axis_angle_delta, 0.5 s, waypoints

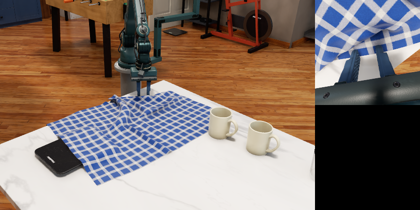R 319 -200 925, 0 0 -100, -59 -81 0, 30. Camera 1326 -1128 1613, -62 63 -48, 70 71 2

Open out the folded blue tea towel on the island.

position: -0.3 0.0 -0.3; rotation: -0.03 -0.05 1.00 2.1
